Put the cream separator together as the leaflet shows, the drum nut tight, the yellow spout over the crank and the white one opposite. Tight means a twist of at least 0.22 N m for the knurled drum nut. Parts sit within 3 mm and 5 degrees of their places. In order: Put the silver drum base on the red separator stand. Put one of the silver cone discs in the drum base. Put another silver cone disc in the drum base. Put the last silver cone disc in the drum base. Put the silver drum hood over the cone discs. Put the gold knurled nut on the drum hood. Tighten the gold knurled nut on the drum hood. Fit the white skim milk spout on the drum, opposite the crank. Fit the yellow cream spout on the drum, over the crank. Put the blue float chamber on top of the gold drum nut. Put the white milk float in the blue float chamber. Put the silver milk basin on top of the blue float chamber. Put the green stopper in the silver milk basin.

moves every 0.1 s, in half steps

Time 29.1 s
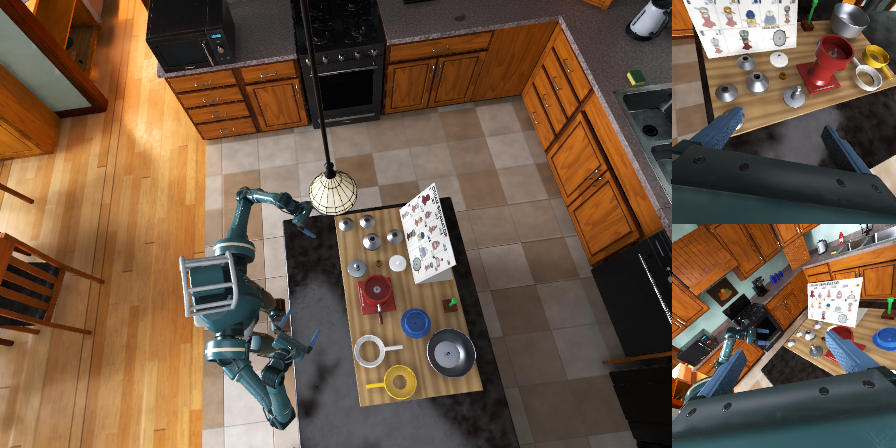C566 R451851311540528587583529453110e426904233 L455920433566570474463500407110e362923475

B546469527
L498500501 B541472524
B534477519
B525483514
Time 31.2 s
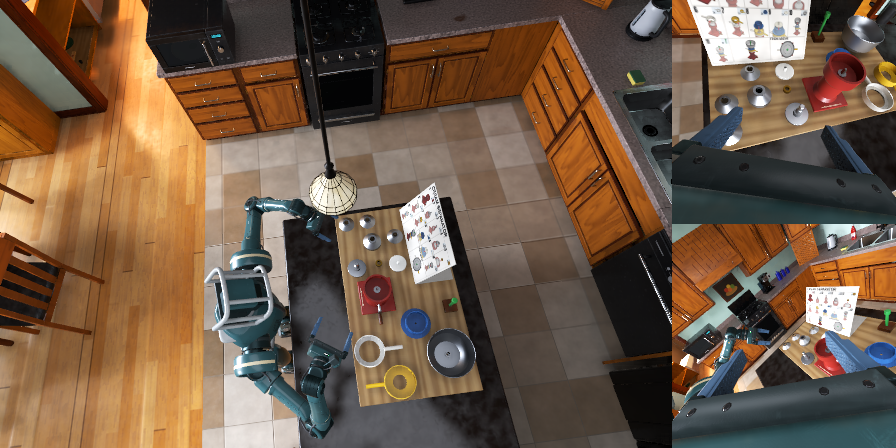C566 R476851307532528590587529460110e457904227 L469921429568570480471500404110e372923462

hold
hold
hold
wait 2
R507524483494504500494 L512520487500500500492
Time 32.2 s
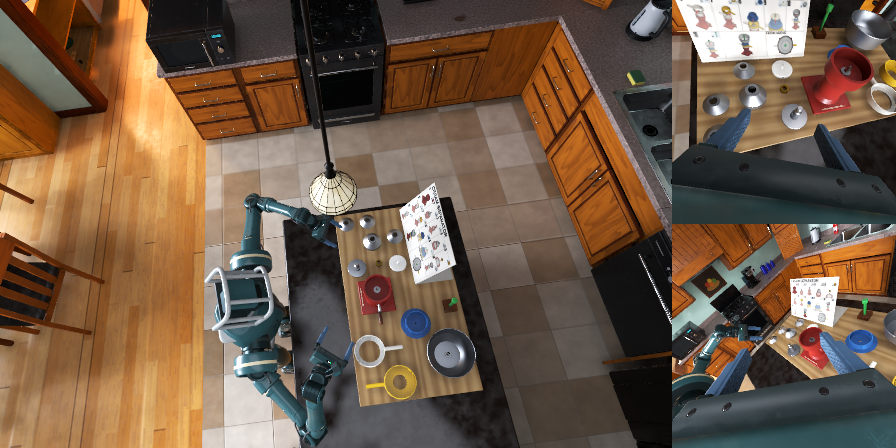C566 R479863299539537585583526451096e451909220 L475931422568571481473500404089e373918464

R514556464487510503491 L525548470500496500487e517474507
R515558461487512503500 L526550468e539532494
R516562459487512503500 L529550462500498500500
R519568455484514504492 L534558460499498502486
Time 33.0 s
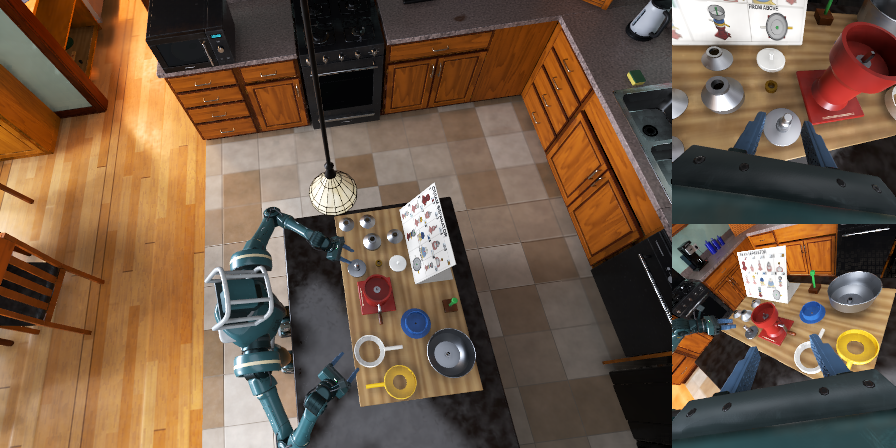C566 R487894278552557563570514430066e429918206 L490957405568571484477500403046e391939455

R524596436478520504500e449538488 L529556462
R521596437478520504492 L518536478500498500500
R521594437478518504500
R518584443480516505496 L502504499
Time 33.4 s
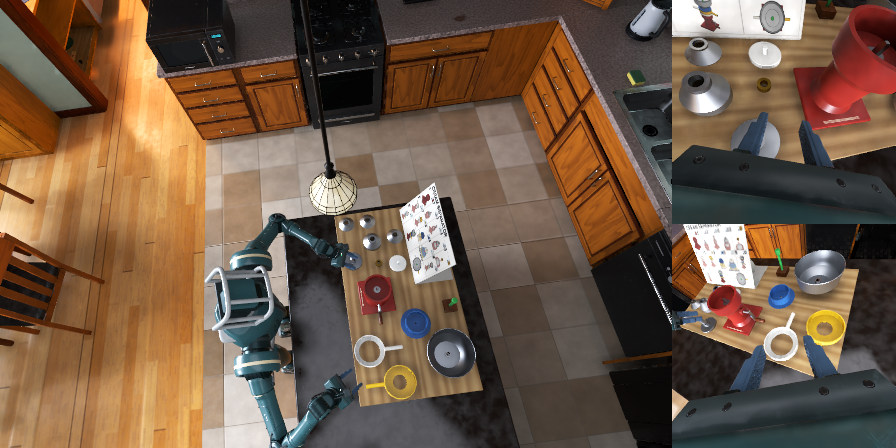C566 R492913265558567547560504420050e420928205 L493964401569571485479500402044e396946450

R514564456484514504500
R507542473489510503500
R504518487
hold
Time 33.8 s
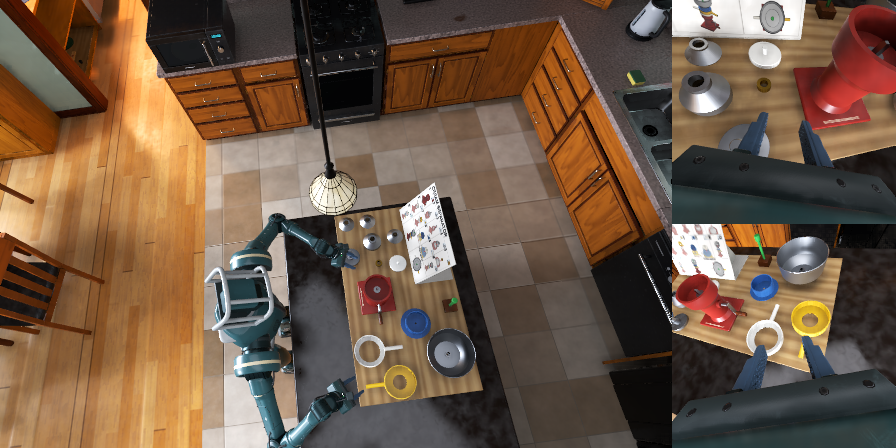C566 R494920260560570539555500416049e416933206 L493964401569571485479500402044e396946450

hold
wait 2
L491500518
L481500538
R499500502 L472500557500498500500
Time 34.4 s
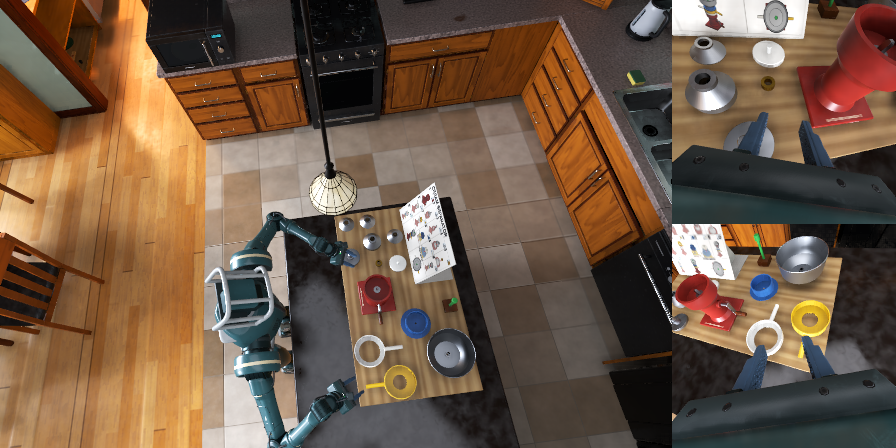C566 R494920260560570539555500416049e416933206 L491964405569571485479500402044e392944452

L470502562
L474502555
L483500539
L493500519
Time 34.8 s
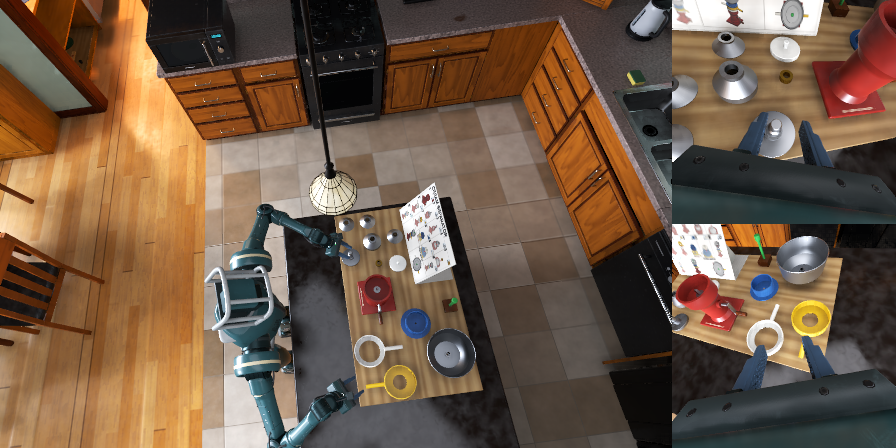C566 R494920260560570539555500416049e417933206 L486964416569571486479500402044e382935458

hold
hold
hold
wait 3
L504518499
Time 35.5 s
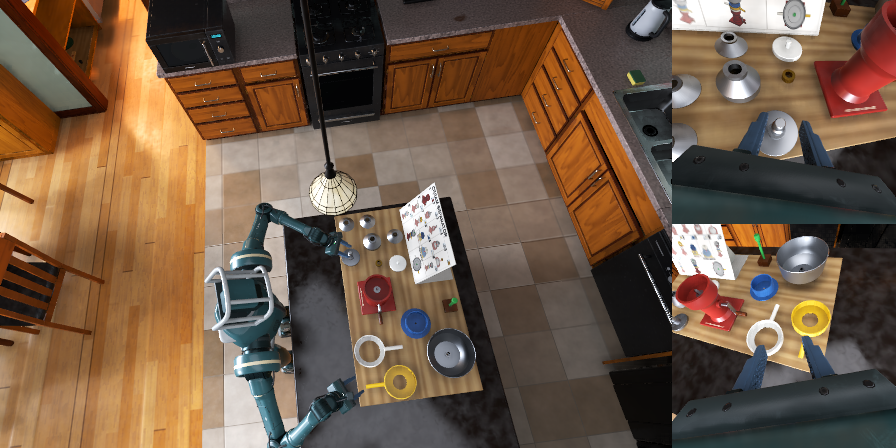C566 R494920260560570539555500416049e417933206 L486964416569571486480500402044e382934459

L511534499
L513540497
L511534497
L509532496
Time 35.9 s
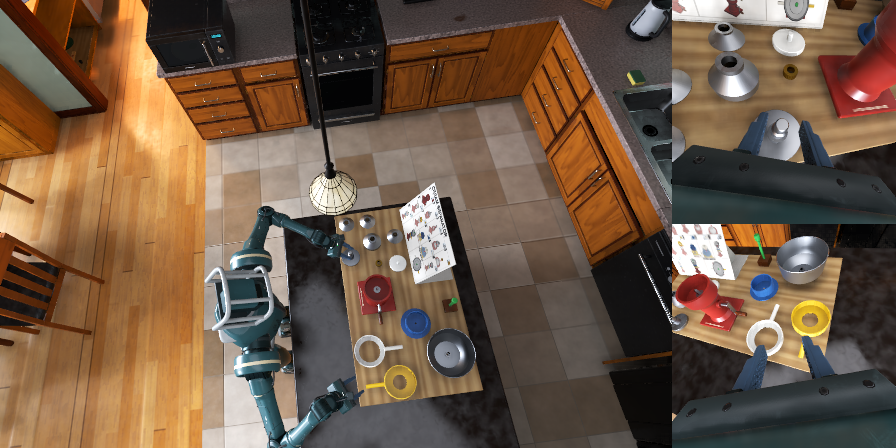C566 R494920260560570539555500416049e417933206 L488971416569571486479500402044e383938457

L511532499
L511532499
L511532497
L511530497
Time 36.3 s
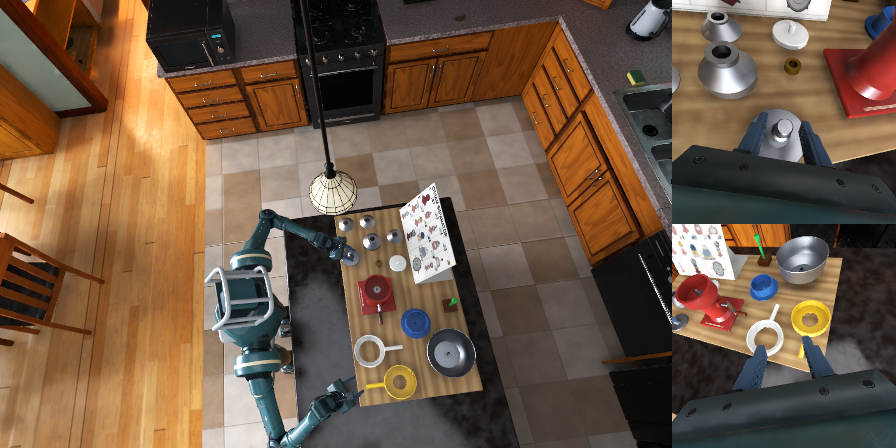C566 R494920260560570539555500416049e417933206 L490978416569571486479500402044e384943454

L511528499
L506516500
hold
hold
L498500499500500500460
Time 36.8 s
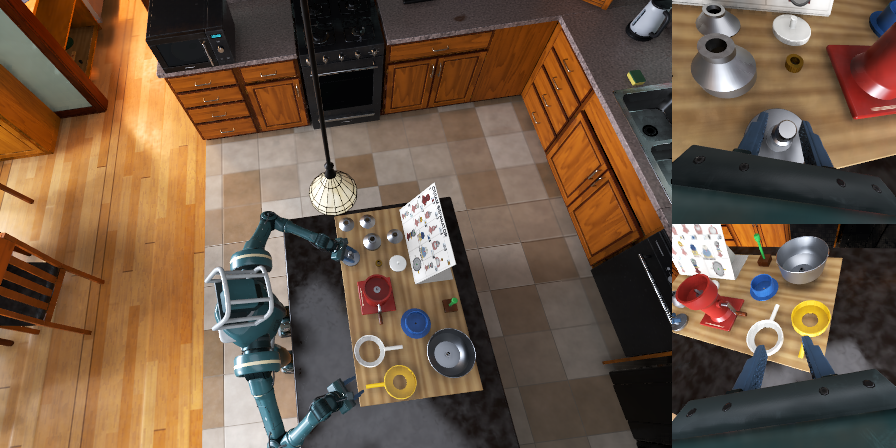C566 R494920260560570539555500416049e417933206 L492982415569571486479500402044e385945453

L500500500500500500460
L500500500500500500460
L500500500500500500464
hold
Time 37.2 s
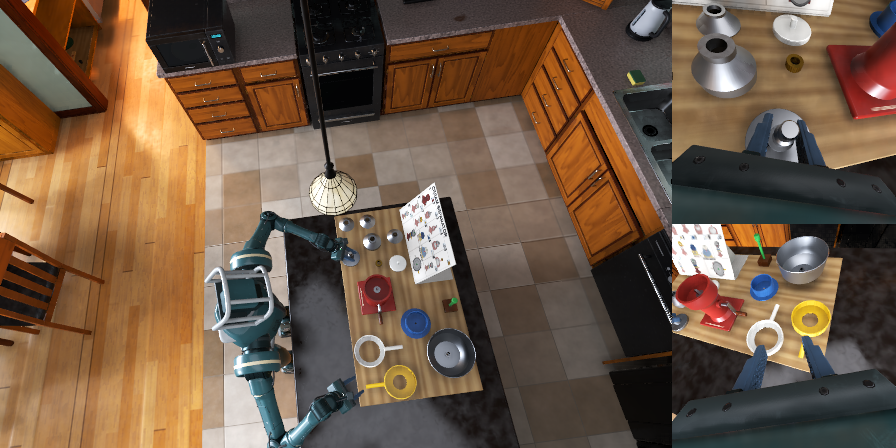C566 R494920260560570539555500416049e417933206 L492982415569571486480500402031e385945453

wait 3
L501500498500500500514
L501500498500500500513
L500500500
hold
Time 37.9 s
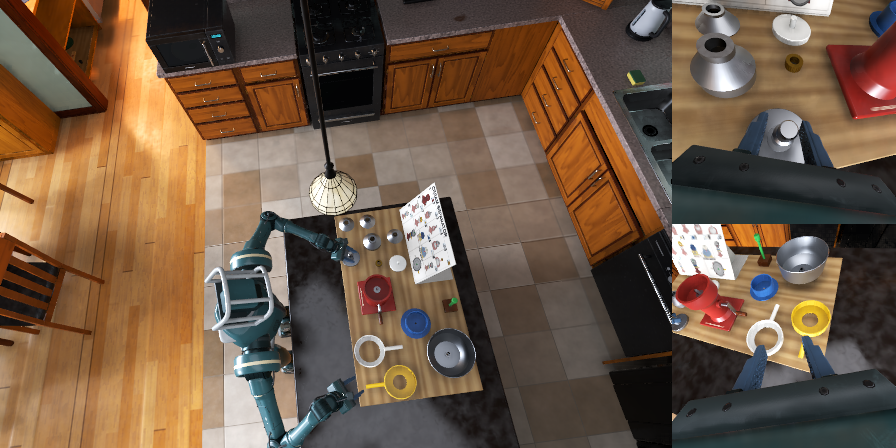C566 R494920260560570539555500416049e417933206 L492982415569571486480500402044e385945453

hold
hold
L498478499
L494454500
L484434504
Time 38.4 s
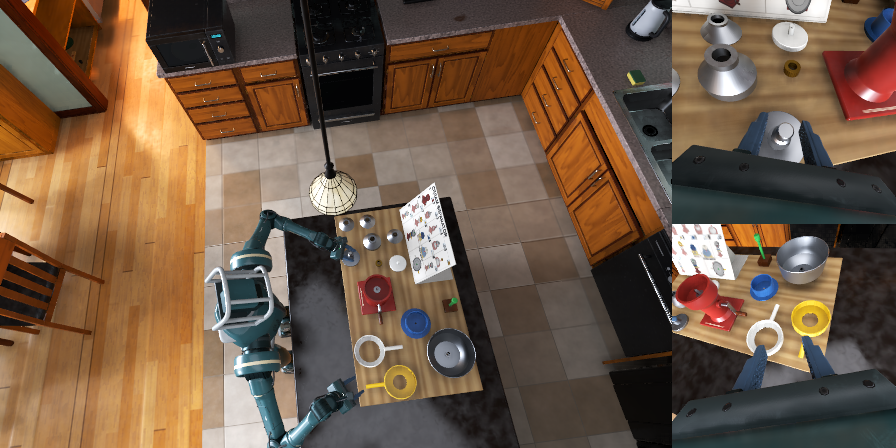C566 R494920260560570539555500416049e417933206 L491976415569571486480500402044e385943454

L476428506
L473440507
L478460504
L489480503
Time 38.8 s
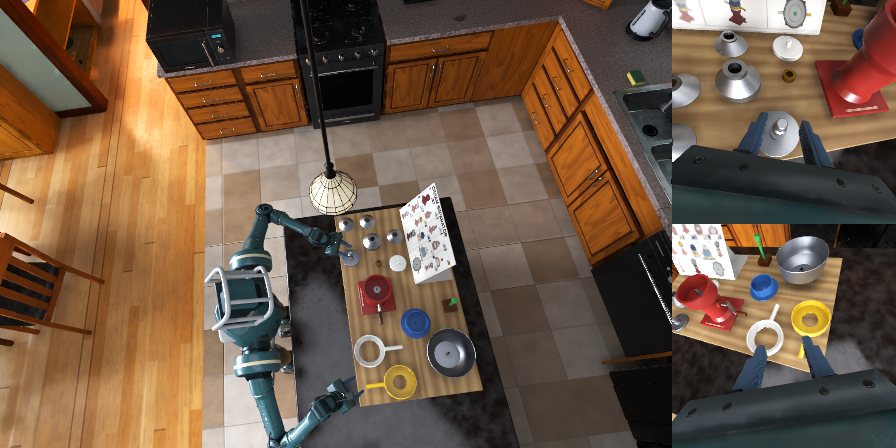C566 R494920260560570539555500416049e417933206 L486964416569571486480500402044e382935458

hold
L500500500
L500500500
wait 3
L507516498
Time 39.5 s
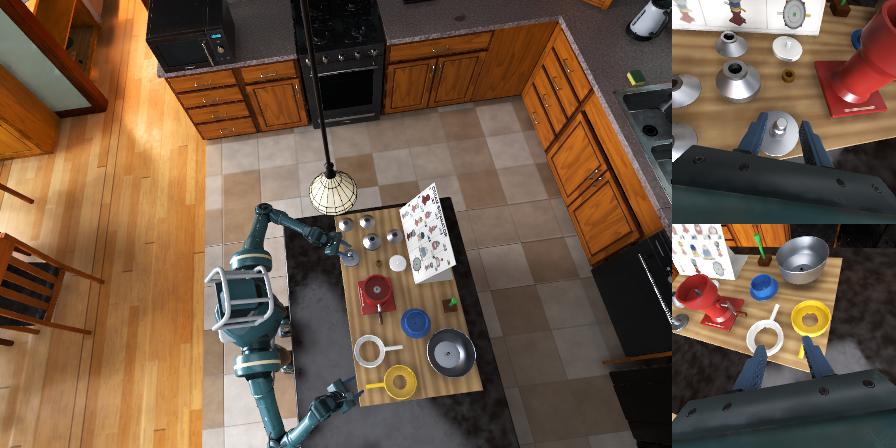C566 R494920260560570539555500416049e417933206 L486964416569571486480500402044e381934459

L512532493
L515538492
L512534495
L511532499
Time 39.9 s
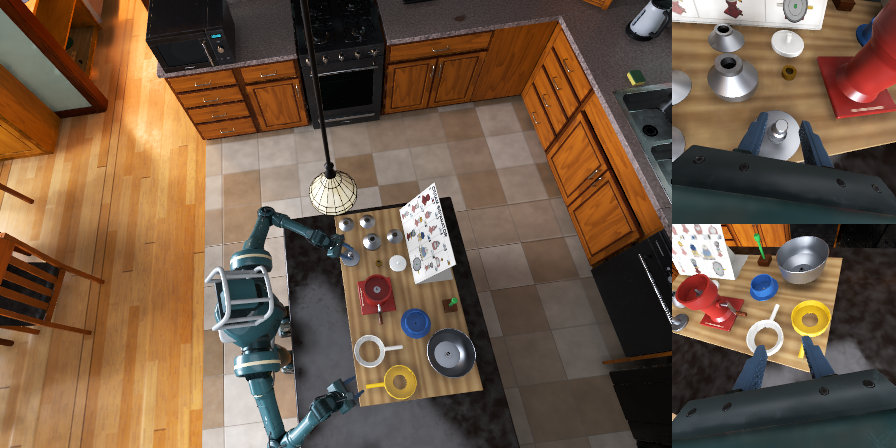C566 R494921260560570539555500416049e417933206 L488971415569571486480500402044e383939456

L511534497
L511534497
L511532497
L509530498
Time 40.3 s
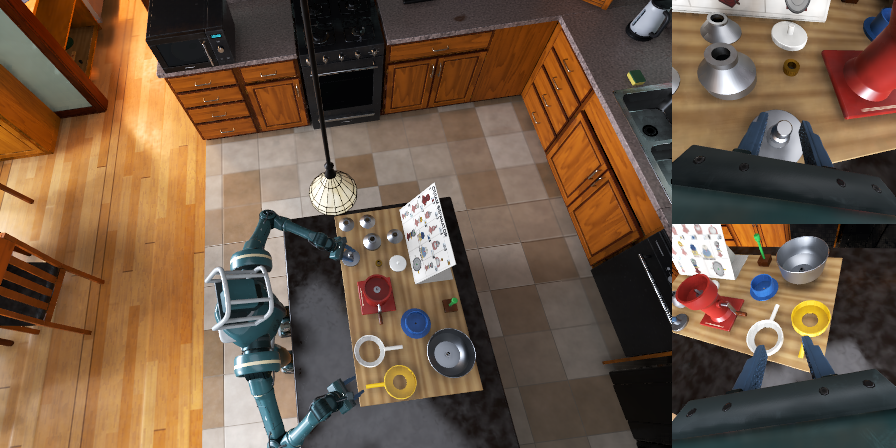C566 R494920260560570539555500416049e417933206 L490978415569571485479500402044e384944454

L509528498
hold
L502506499
L500500500
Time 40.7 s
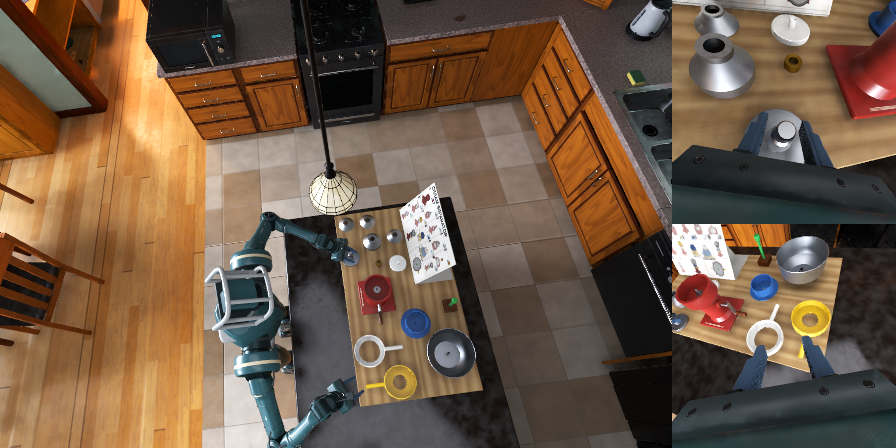C566 R494920260560570539555500416049e417933206 L492982415569571486480500402044e385946452

L500500500500500500460
L500500500500500500460
L500500500500500500460
hold
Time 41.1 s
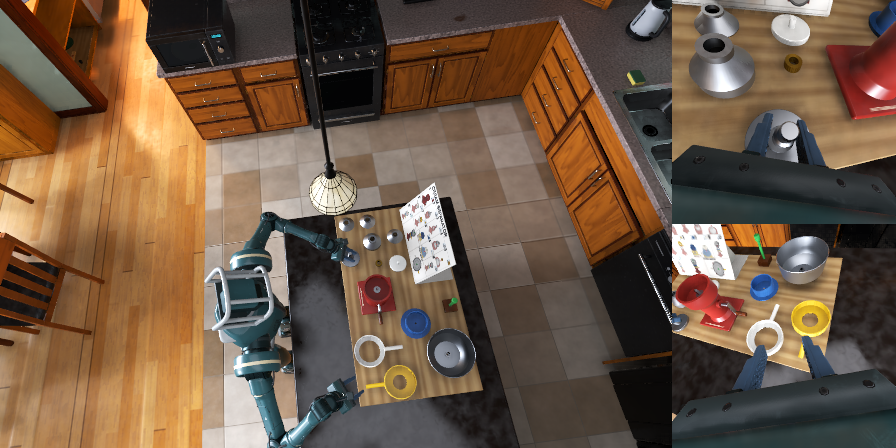C566 R494920260560570539555500416049e417933206 L492982415569571486480500402031e385946452

hold
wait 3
L500500500502500501514
L500500500502500501513
L500500500500500500500
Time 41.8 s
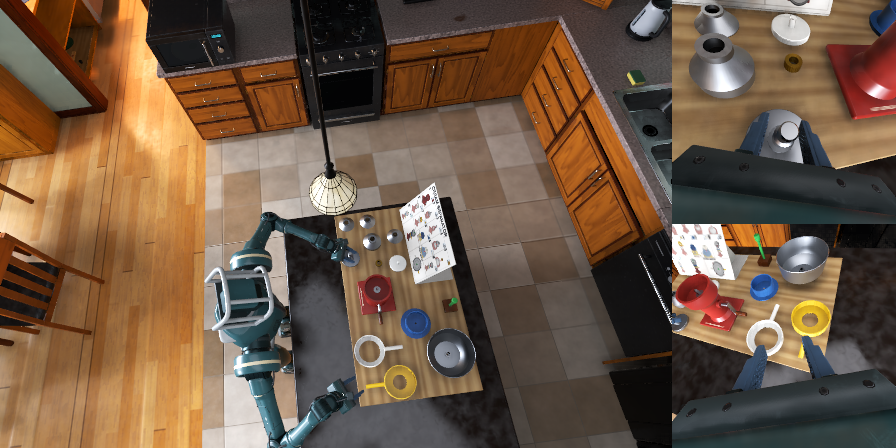C566 R494920260560570539555500416049e417933206 L492982415569571486480500402041e385946452

hold
L500500500
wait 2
L498478499
L494454500e504474516
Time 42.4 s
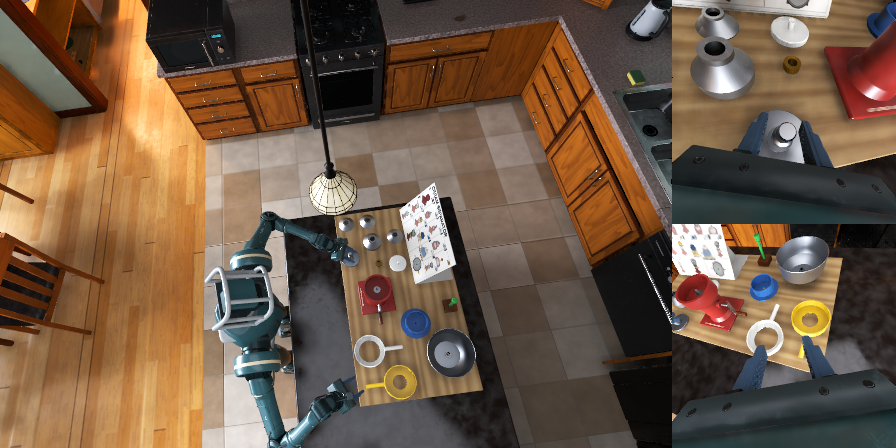C566 R494921260560570539555500416049e417933206 L492980415569571486480500402044e385945452

L484434506
L475428508
L473438507
L478460504
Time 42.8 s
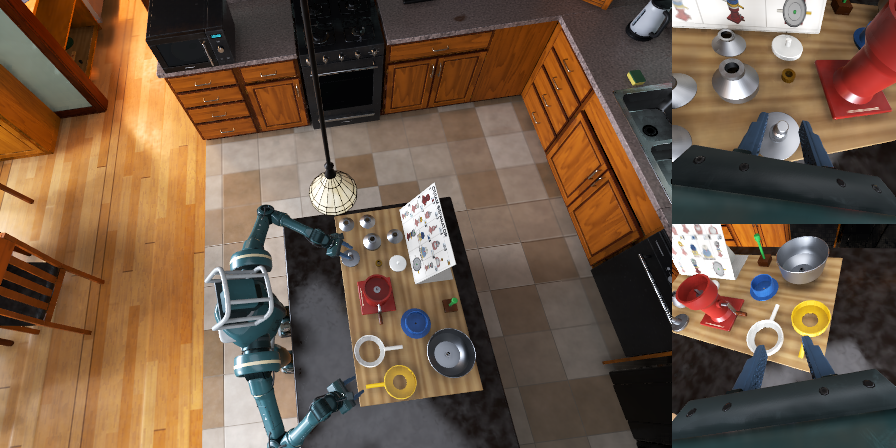C566 R494920260560570539555500416049e417933206 L487967416569571486480500402044e383937458

L487482501
L496494499
L500500500
hold
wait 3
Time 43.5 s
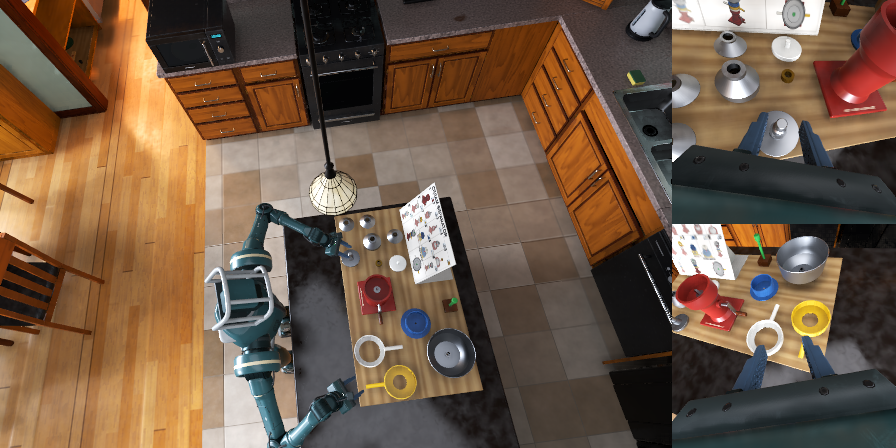C566 R494920260560570539555500416049e417933206 L486964416569571486480500402044e382934459

L505518497
L512534495
L512540493
L512532495
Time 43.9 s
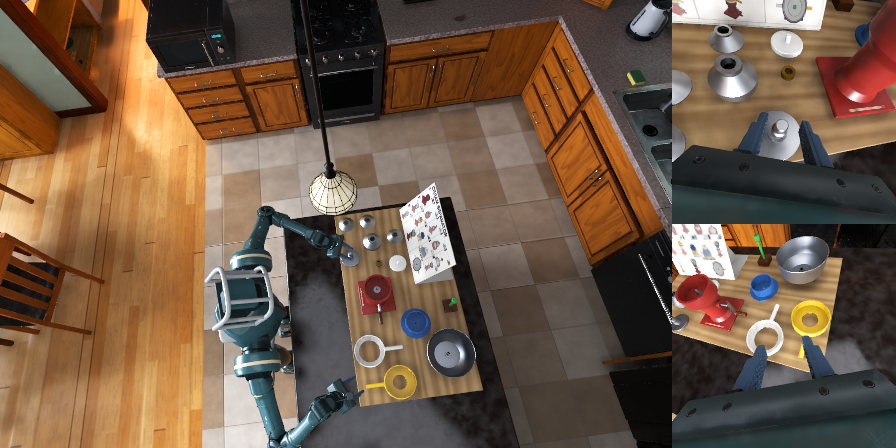C566 R494921260560570539555500416049e417933206 L488970415569571486480500402044e383938457

L511532497
L511532497
L511534499
L511534499
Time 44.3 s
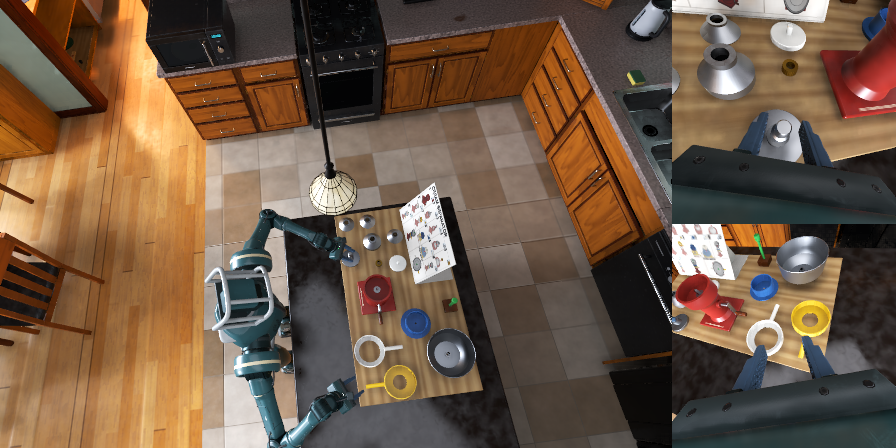C566 R494920260560570539555500416049e417933206 L490977414568571486480500402044e384942454

L511530499
L509526496
L505516497
hold
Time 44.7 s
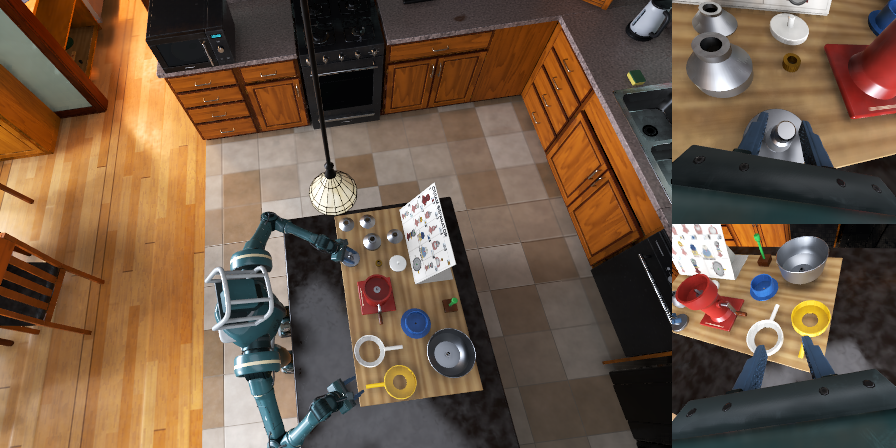C566 R494920260560570539555500416049e417933206 L492982414569571486480500402044e385946452

hold
L500500500500500500460
L500500500500500500460
L500500500500500500460
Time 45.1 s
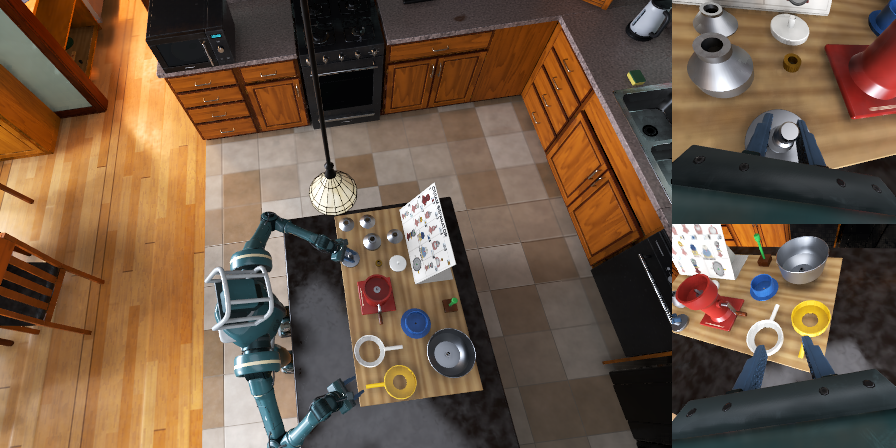C566 R494920260560570539555500416049e417933206 L492982414569571486480500402032e385945452

hold
hold
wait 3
L500500500500500500514
L500500500500500500513
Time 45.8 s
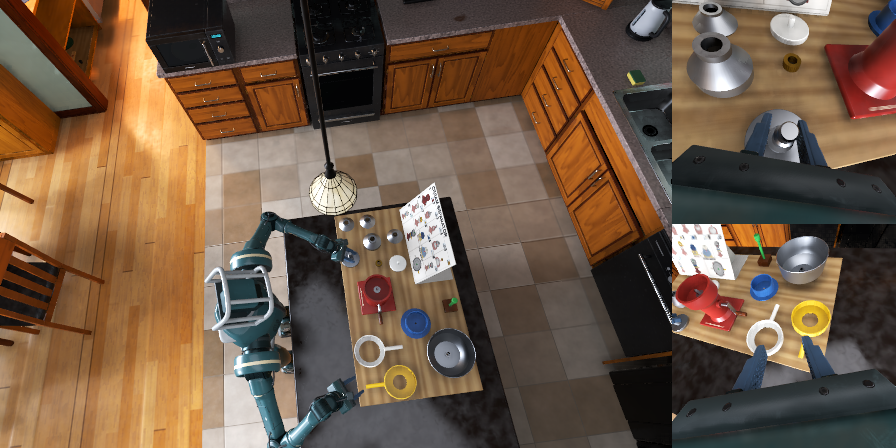C566 R494920260560570539555500416049e417933206 L492982414569571486480500402039e385945452

hold
hold
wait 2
L498478499
L496454501
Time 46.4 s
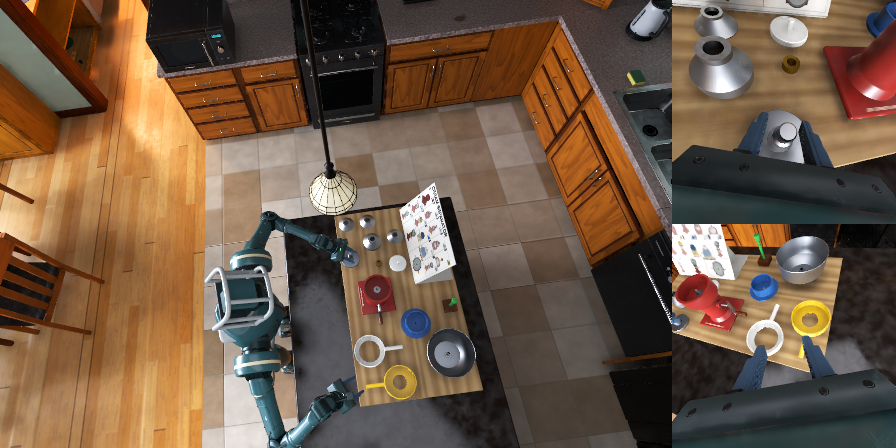C566 R494921260560570539555500416049e417933206 L491980414569571486480500402044e385945453

L484434504
L474430505
L473440507
L478460504
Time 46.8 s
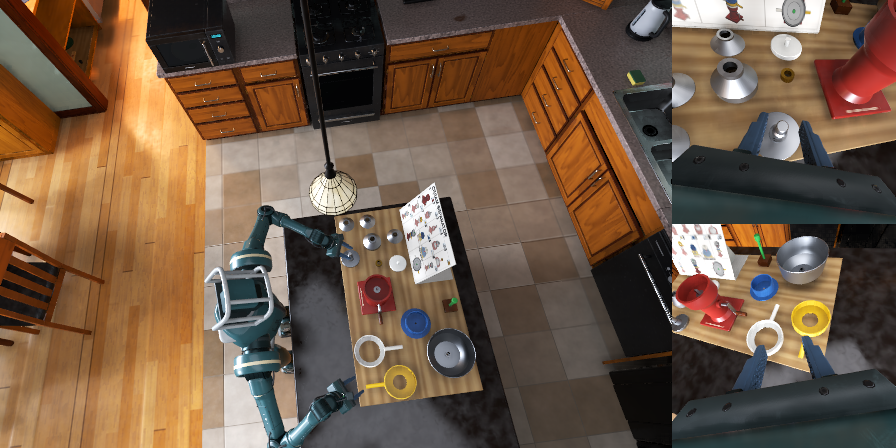C566 R494920260560570539555500416049e417933206 L487967415569571486480500402044e383937457

L489480503
hold
hold
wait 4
L504516495
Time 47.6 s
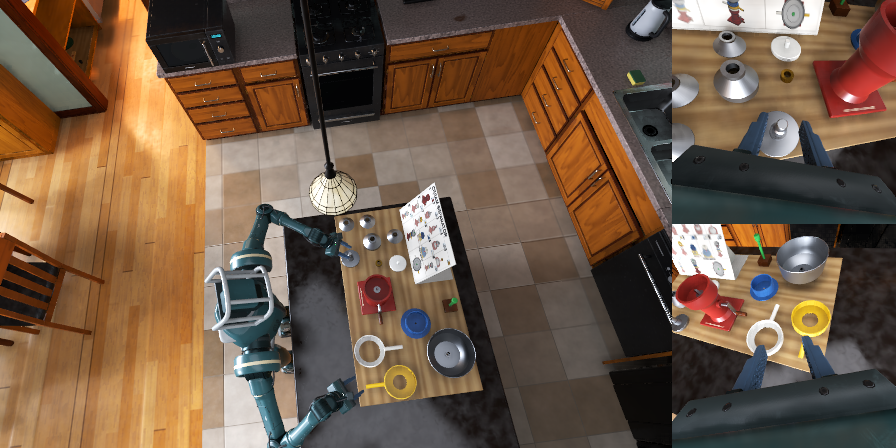C566 R494920260560570539555500416049e417933206 L486964415569571486480500402044e382935458

L508532492
L510538492
L512534495
L511532497
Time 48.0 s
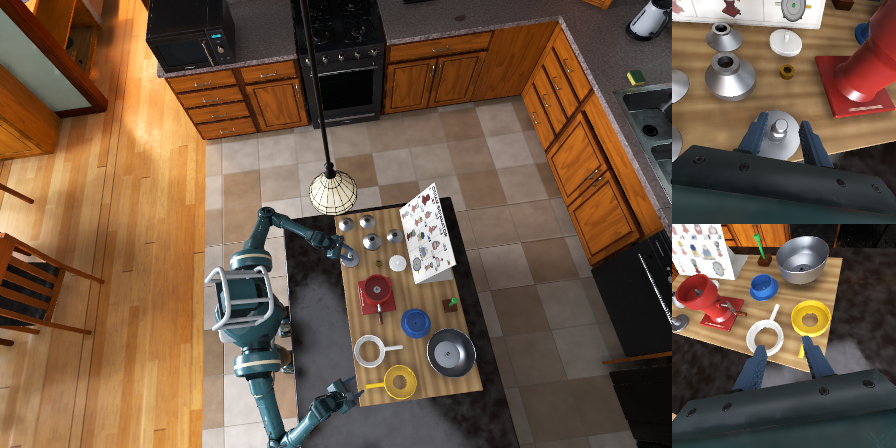C566 R494920260560570539555500416049e417933206 L488971414569571486480500402044e383940456

L511534497
L511532499
L511532497
L511530499
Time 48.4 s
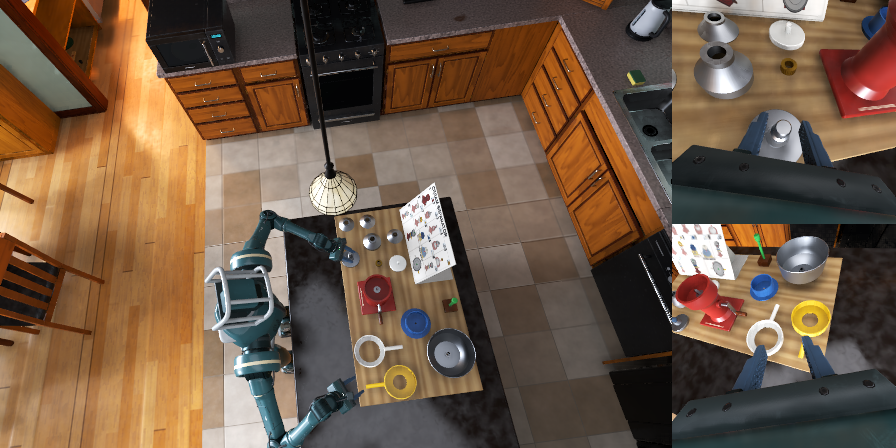C566 R494920260560570539555500416049e417933206 L490978414569571486480500402044e385944453

L509526498
L506516500
hold
hold
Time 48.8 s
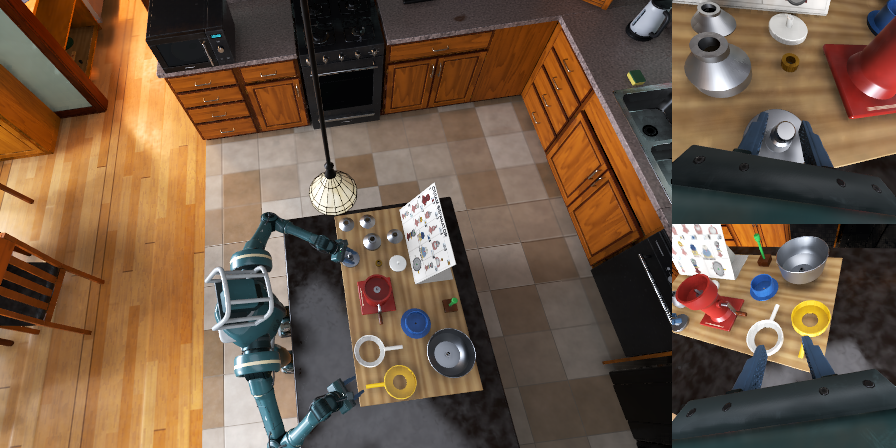C566 R494920260560570539555500416049e417933206 L491982413569571486479500402044e385946452

L498500499500500500460
L500500500500500500460
L500500500500500500460
L500500500500500500466
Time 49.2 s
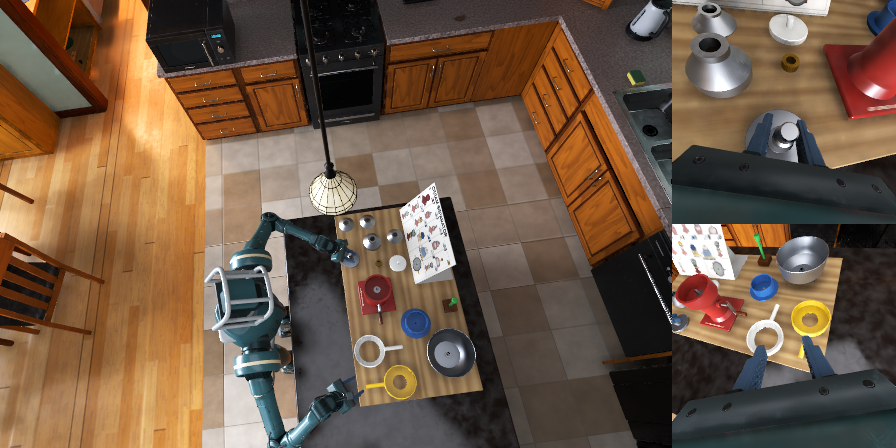C566 R494920260560570539555500416049e417933206 L492981413569571486480500402030e385946452

L498502499
hold
hold
hold
L498484501
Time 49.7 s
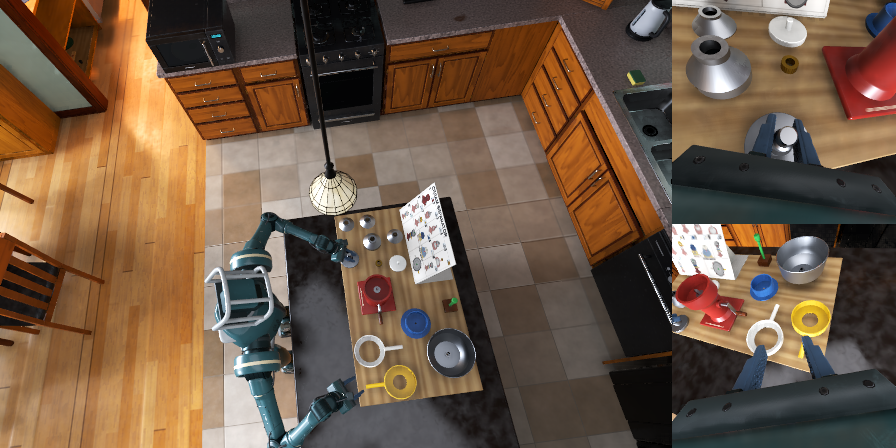C566 R494921260560570539555500416049e417933206 L492981413569571486479500402023e385946452

L498460501
L502432501
L501422498e516468517
L500432500
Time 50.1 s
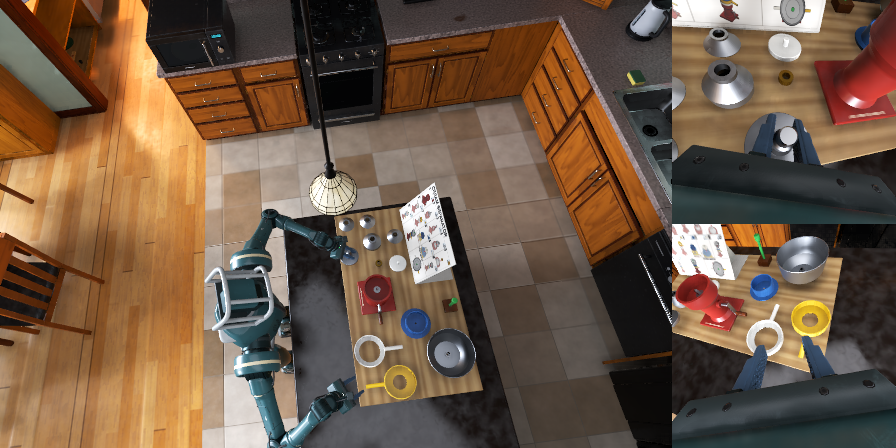C566 R494920260560570539555500416049e417933206 L491968413569571486480500402023e387942454

L500452500
L500478500
hold
L500498500
hold
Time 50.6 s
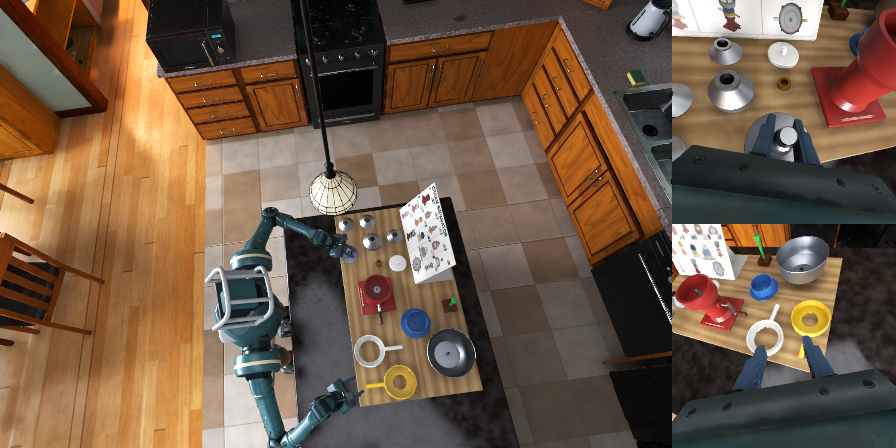C566 R494920260560570539555500416049e417933206 L491964413569571486480500402023e389939455

L501494498
L509476484
L520454466
L530432450
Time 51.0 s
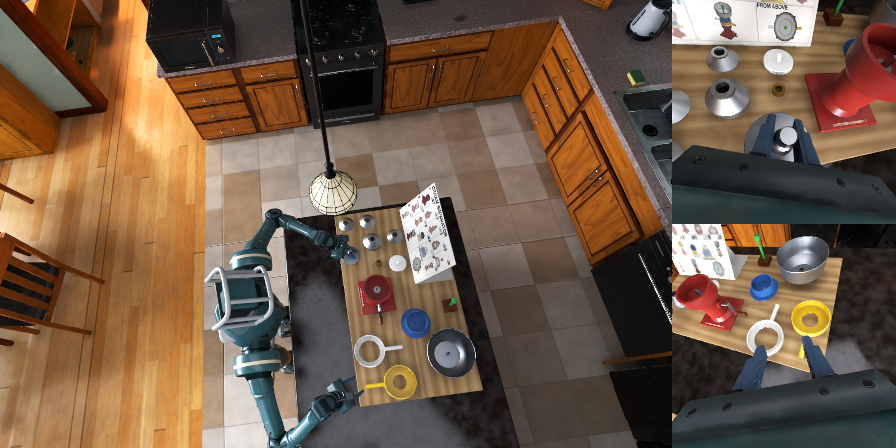C566 R494920260560570539555500416049e416933206 L494957409569571486480500402023e393941454

L537422442
L540420436
L542422431
L545432425
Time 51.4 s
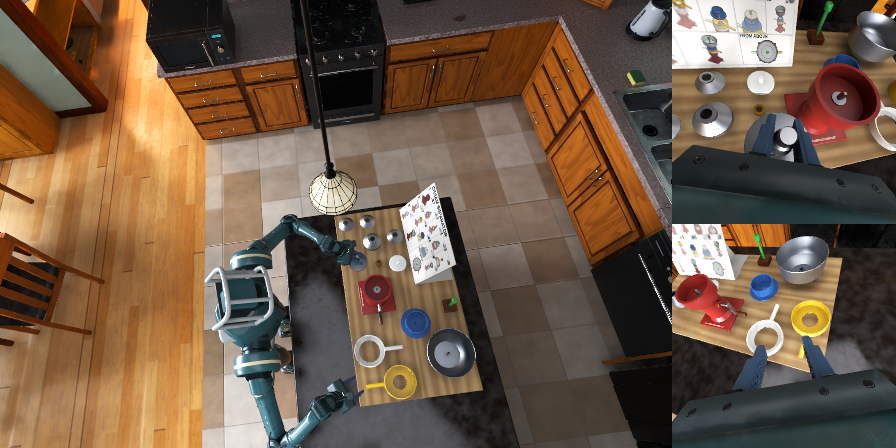C566 R494920260560570539555500416049e417933206 L503941395569571486480500402023e413941446

L550444418
L553460413
L557472408
L556488410
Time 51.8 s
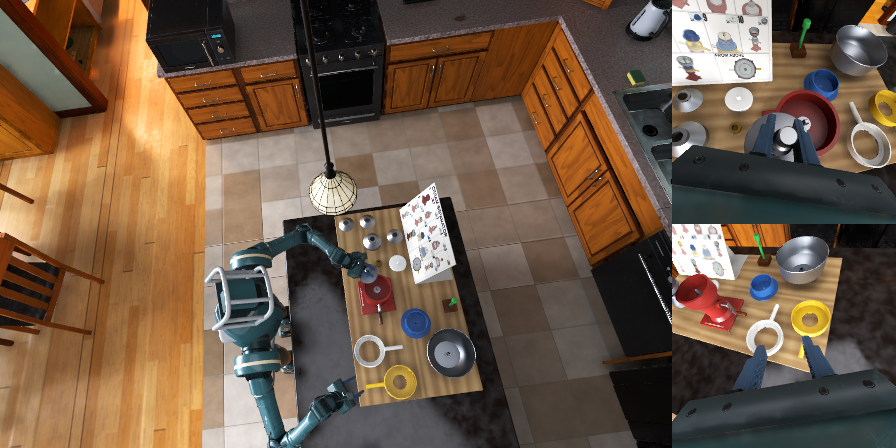C566 R494921260560570539555500416049e417933206 L515934377568572486480500402023e433938432

L553500413
L542506429
L530508450
L515506475
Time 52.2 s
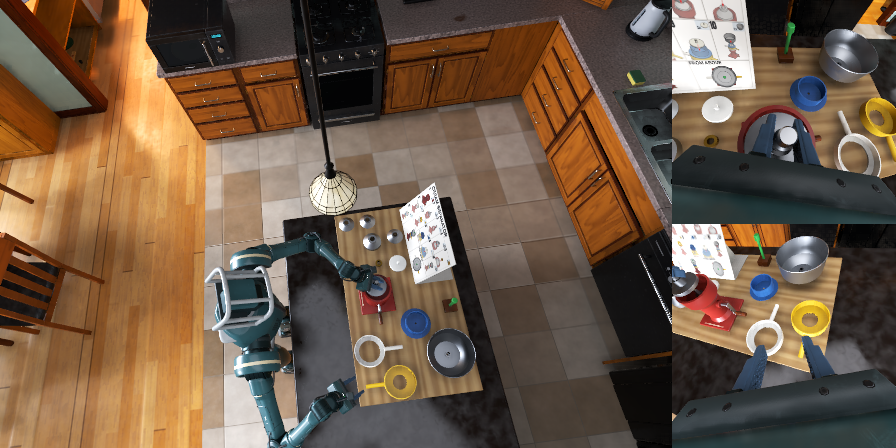C566 R494921260560570539555500416049e416933206 L523935365569571486480500402023e442936419

hold
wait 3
L500498500
hold
hold
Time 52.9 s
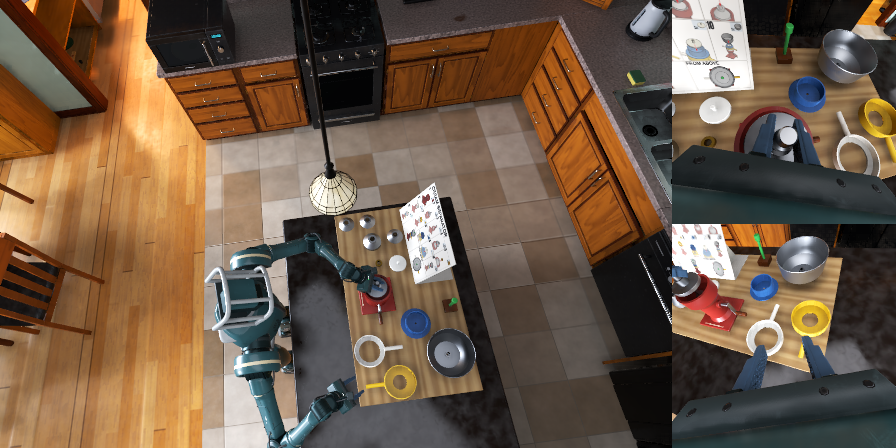C566 R494921260560570539555500416049e416933206 L523936364569571486480500402023e442936419

hold
L502512501
L504524501501500498500
L503530503
L499526502
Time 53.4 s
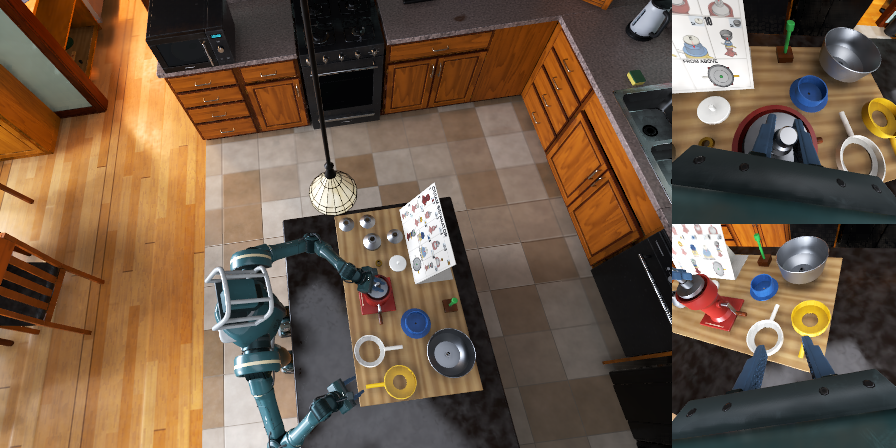C566 R494921260560570539555500416049e416933206 L524940364569571486480501402023e441938419

L498524499
L498522499
L500514500
hold
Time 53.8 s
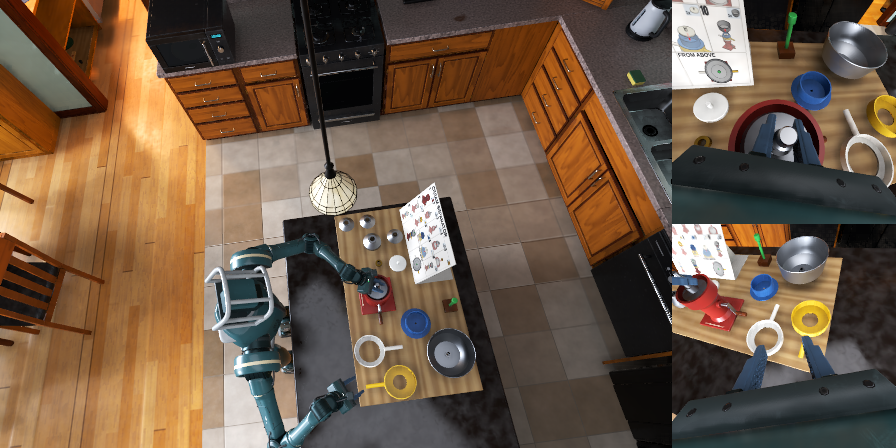C566 R494921260560570539555500416049e416933206 L524944364569571486480501402023e439940420

hold
hold
hold
L500504500
L500508500
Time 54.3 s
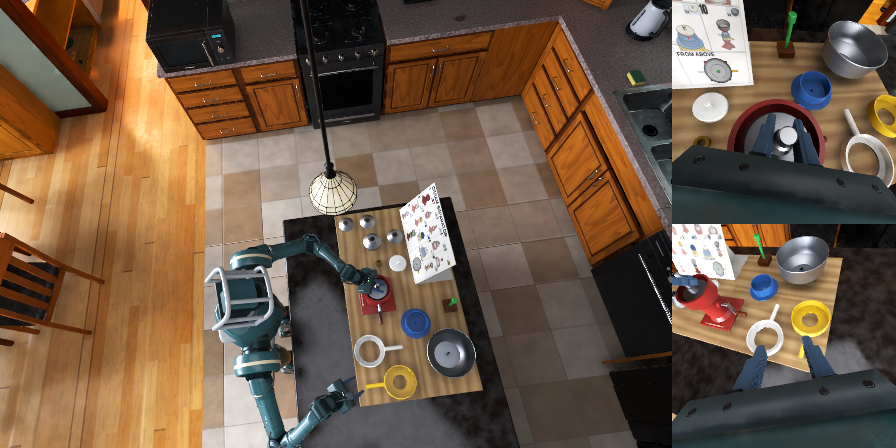C566 R494920260560570539555500416049e417933206 L524945364569571486480501402023e439940419

L498512499
L498512499
hold
hold
